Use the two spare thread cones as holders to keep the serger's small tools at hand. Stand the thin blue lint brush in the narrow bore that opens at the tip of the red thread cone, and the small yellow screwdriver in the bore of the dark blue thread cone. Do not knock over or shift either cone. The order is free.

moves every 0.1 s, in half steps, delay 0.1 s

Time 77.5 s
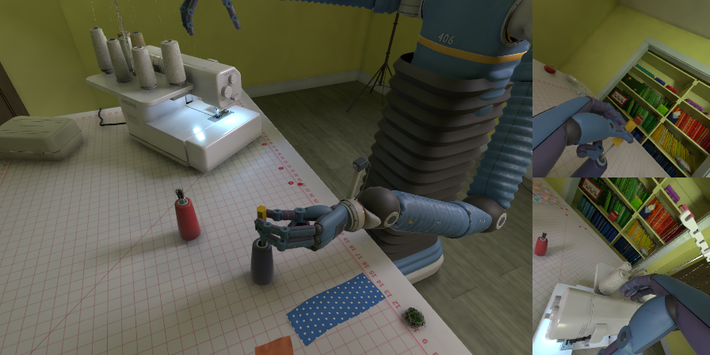C539 R464551481501600500407501463116t515473639i523611642m506611642r489612637e518535604 L501601346402497522522513597014t517453643i519423643m505425643r491472561e660657402

L504508501
L502508502
L502506502
L502506502
L502506500
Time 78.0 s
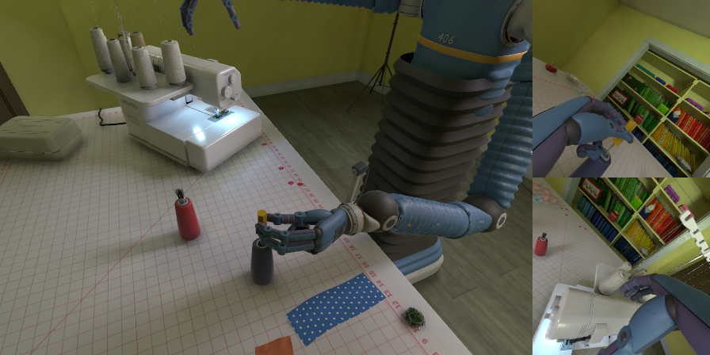C539 R464551481501600500407501463116t515473639i523611642m506611642r489612637e518535604 L501604347402497522522513597014t517453643i519423643m505425643r491472561e661658403

L502506500
L502506500
L502506500
L500506500
L500506500
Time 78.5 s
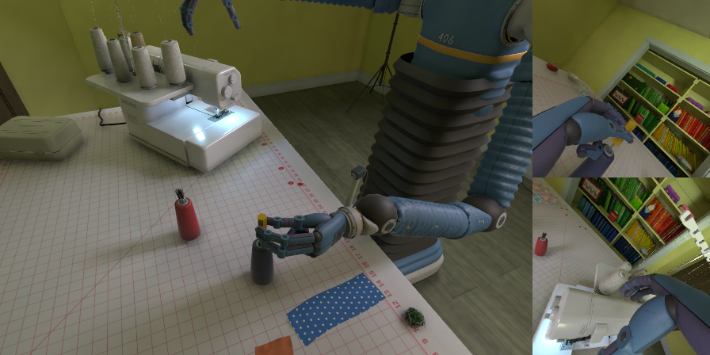C539 R464551481501600500407501463116t515473639i523611642m506611642r489611637e518535604 L501606347402497522522513597014t517453643i519423643m505425643r491472561e661658404

L500506500
L502504498e502496492
L502504498
L502502498
L502502500
